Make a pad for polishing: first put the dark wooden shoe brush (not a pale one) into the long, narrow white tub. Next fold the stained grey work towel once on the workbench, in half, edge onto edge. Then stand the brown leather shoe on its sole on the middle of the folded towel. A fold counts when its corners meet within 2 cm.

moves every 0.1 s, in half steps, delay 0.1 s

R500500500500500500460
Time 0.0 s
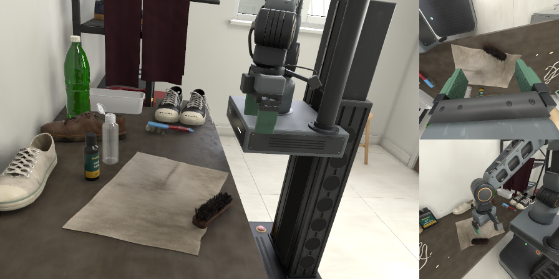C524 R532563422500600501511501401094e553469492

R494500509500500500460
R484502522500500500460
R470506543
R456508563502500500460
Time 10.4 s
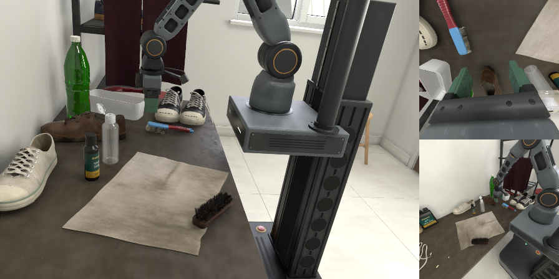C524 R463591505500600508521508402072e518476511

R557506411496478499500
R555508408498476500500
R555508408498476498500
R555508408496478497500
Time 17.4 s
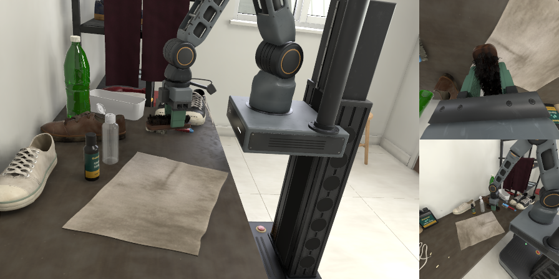C524 R482590479500600499543499410037e528472502

R442498595502524500500
R442500595502524500500
R442502595502524502500
R440504597502524502500
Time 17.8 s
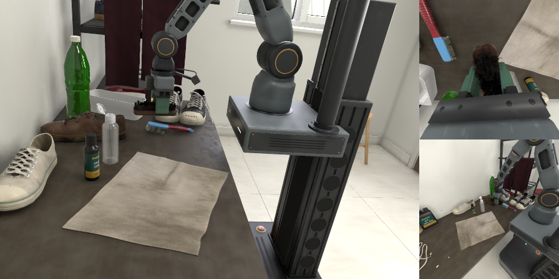C524 R469589500501600499527499404037e523474511

R440506597502524500500
R440508597500524500500
R442508595500522500500
R442510595502522500500
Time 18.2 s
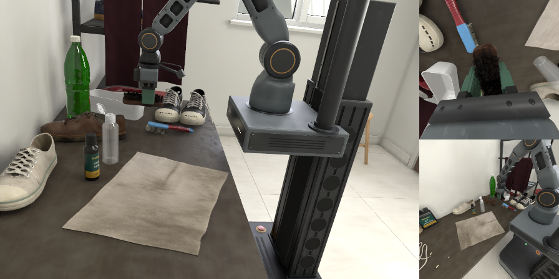C524 R457590520500600499509499400037e515478519

R440512597502524500500
R440514597502524502500
R442514597502524502500
R443514593500524500500
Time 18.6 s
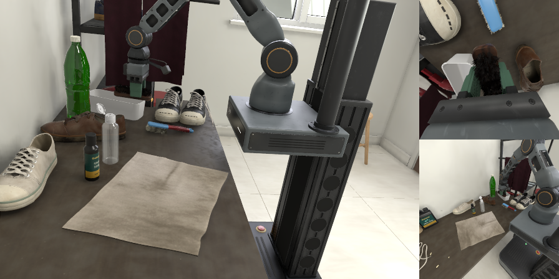C524 R445592541500600499492499400037e507485529

R448512584500520500500
R457510572502516500500
R471508548502512500500
R483506525
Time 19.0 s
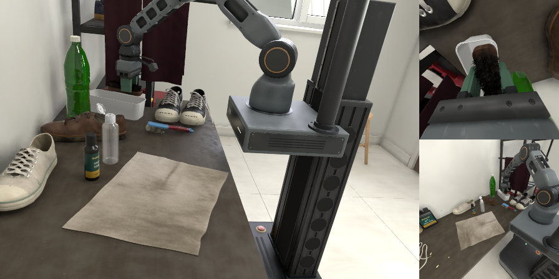C524 R434595559500600499477499403037e500495537

R492502511500502502500
hold
hold
hold
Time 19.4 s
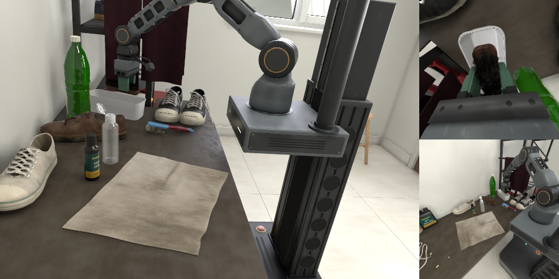C524 R432596563500600499474499404037e499498539

R500518502502500500500
R499538504
R499556506
R499562506
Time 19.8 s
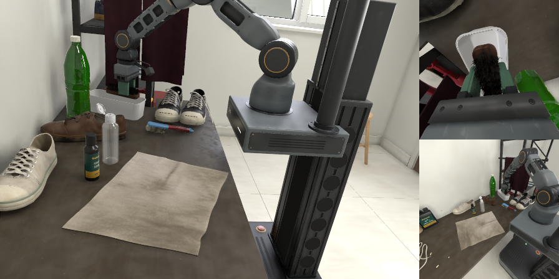C524 R432601563500600500474500404037e498500540

R501564504
R499560504
R501548504
R502534502
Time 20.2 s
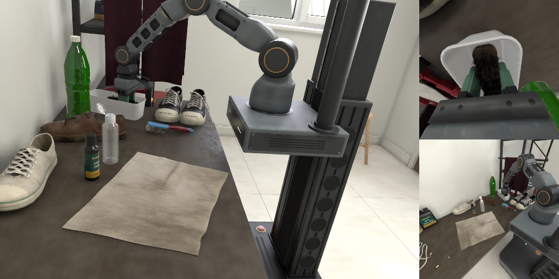C524 R432615564500600500474500404037e493508542

R500522500
R498516500
R500510500500500498500
hold
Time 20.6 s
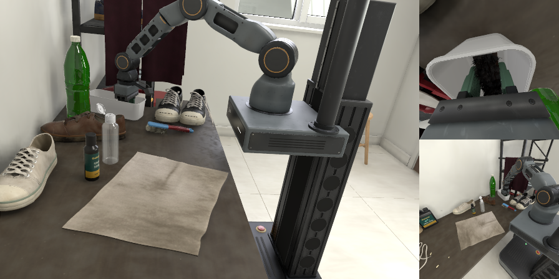C524 R432619565500600500474500404037e492512542

hold
R500500500
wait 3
R500500500500500500510
R500500500500500500506
hold
hold
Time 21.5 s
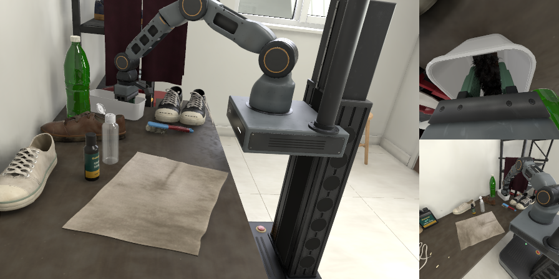C524 R432619565501600500474500404039e491512542

hold
R500486500
R500468500
R500440498
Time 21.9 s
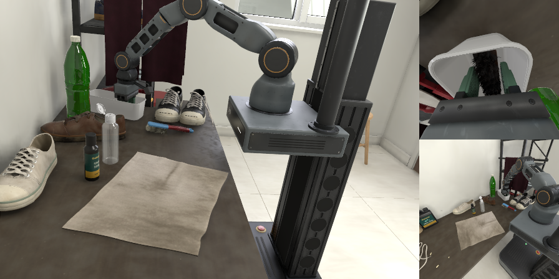C524 R432617565500600500474500404043e492512542

R503416496
R513406482
R527418460500500500500
R544448437
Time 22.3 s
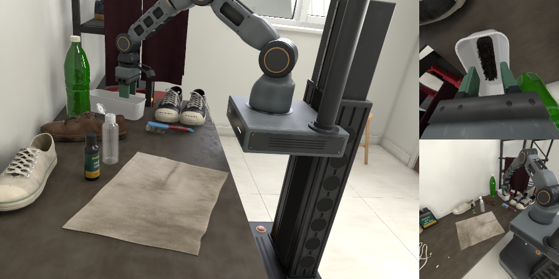C524 R434600562500600500474500404043e497500540

R557480419
R561498407
R564502406
R564502406
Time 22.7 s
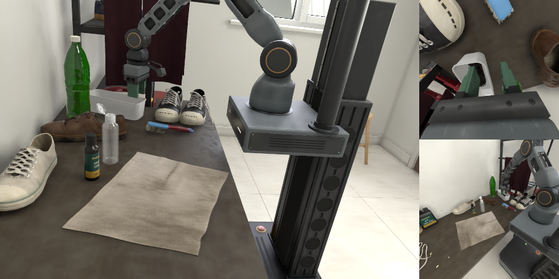C524 R446595544500600501474501404043e505487531

R563502408
R561506407
R561510407500500500506
R561514407
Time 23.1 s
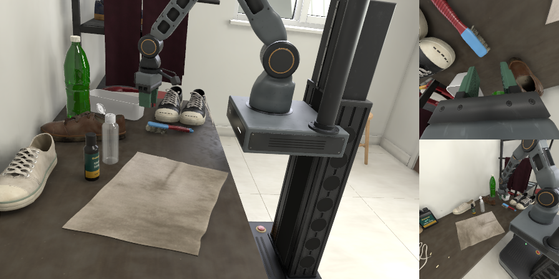C524 R459596524500600501474501404043e512480522

R559518407498500500500
R557524407
R555530408
R553534408
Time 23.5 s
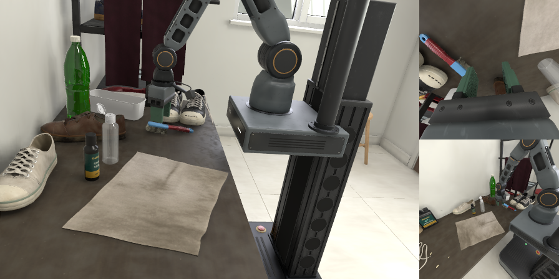C524 R472600504500600501474501404049e516478512

R553536408
R551538408
R551538408
R545542421
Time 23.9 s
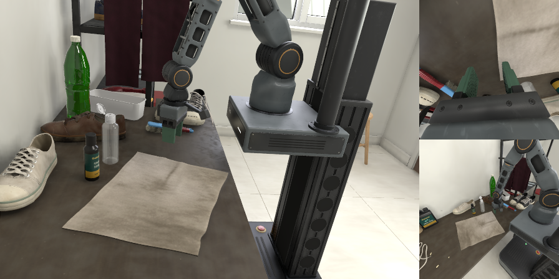C524 R483608484500600501473501404049e516480500

R533548441
R518552467
R506554487
R501542496
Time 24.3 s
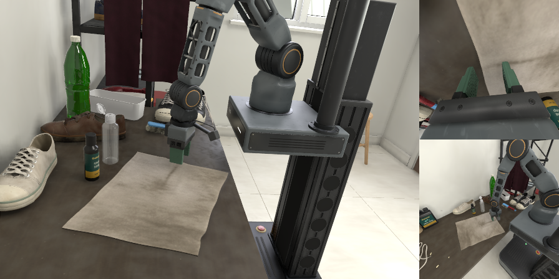C524 R490619473500600501474501404049e514487488

R498526500
R498512500
hold
R500506500500500500500
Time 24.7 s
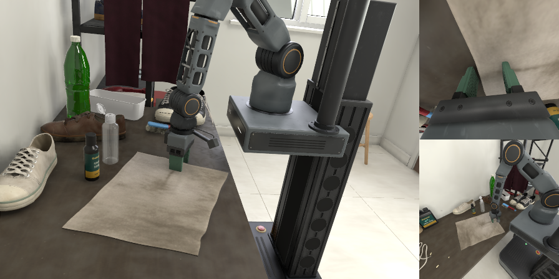C524 R490623473500600500474500404048e511491485

hold
hold
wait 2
R500506502502500500488
R500504502
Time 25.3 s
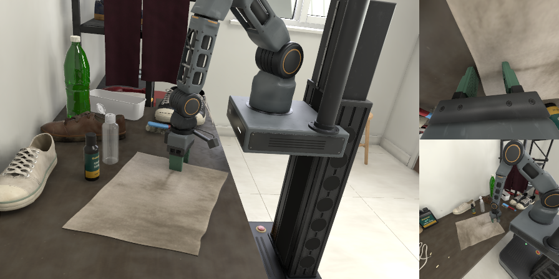C524 R490623473499600500474499404048e511491486

hold
hold
R502504502
hold
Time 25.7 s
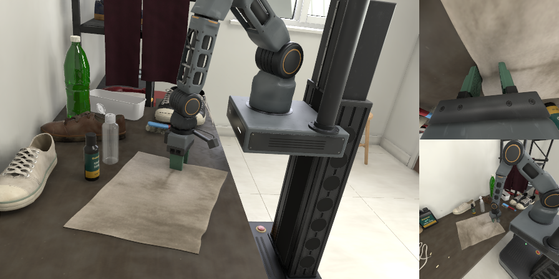C524 R489623472499600500474499404037e511491486

R500504502502500498490
R500504498502500498490
R499506494500500498490
R498504489500500500490
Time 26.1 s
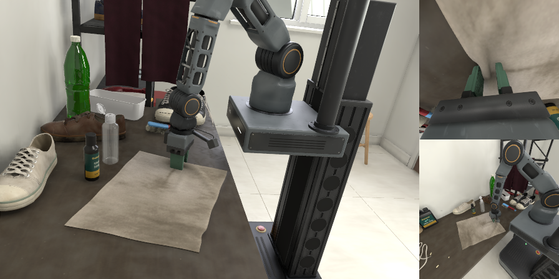C524 R489623472499600500473500404023e511491485

R498504489502500500491
R496504487502500500492
R496504487500500498495
R496506487
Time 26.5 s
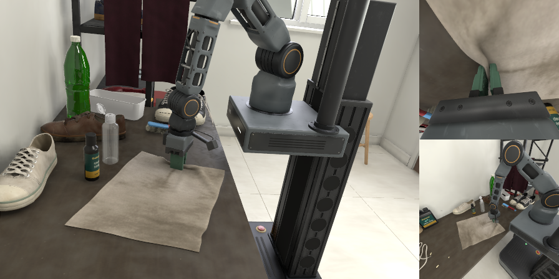C524 R489623469499600500473500404005e511492484

R496506487
R495504491
hold
R498506498500500500490
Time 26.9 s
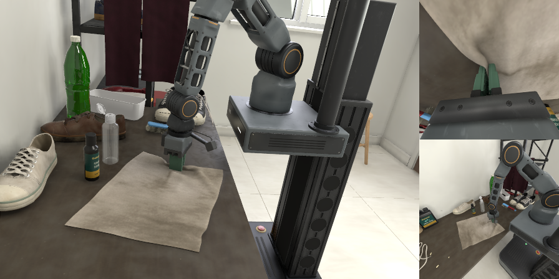C524 R488623467500600500474500404004e511492483

hold
hold
hold
R499486494
R497468485500498500500
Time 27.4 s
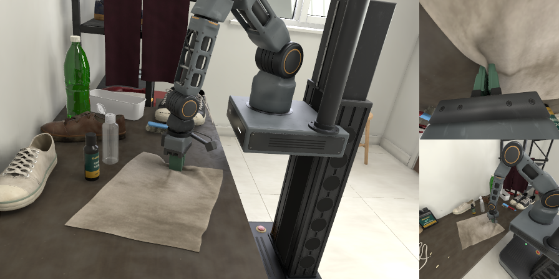C524 R488623467500600500474500404004e511492483

R494448477
R492432466500498500500
R490430454500496500500
R486438443
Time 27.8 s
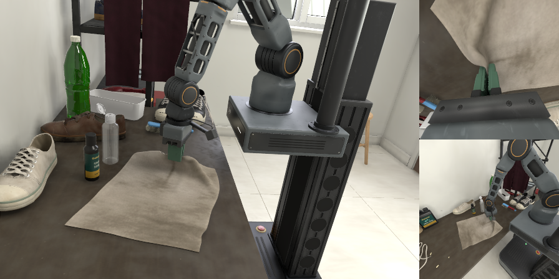C524 R487610461499600500475500403004e518486485

R483450434500498500500
R482458428500496500500
R481468424
R480478419500498500500
